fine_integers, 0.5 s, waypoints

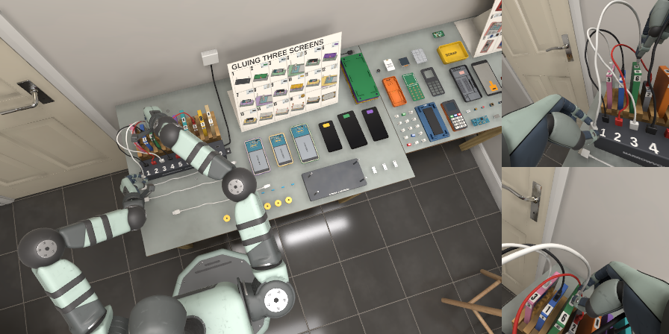R 687 27 204, 2 37 -93, 100 -1 2, 2, tips 13 28 104, 13 48 105, 5 38 53, -8 36 47. L 536 101 125, 44 -43 -79, -70 -71 0, 5, tips 12 -27 105, 13 -50 105, 5 -38 52, -8 -36 47. Base. Camera 181 -162 1253, 25 -9 -96, -28 -96 2
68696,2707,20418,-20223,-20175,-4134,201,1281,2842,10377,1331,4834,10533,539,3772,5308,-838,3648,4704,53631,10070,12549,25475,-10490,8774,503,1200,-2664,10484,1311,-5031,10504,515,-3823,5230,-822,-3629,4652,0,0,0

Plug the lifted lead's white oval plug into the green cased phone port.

68758,2919,19966,-20243,-20181,-4137,0,1348,3653,10117,1526,3918,10194,536,3775,5301,-837,3656,4707,53641,10085,12543,25479,-10493,8772,0,1350,-3717,10176,1479,-4073,10203,512,-3828,5226,-819,-3591,4682,1,2,3
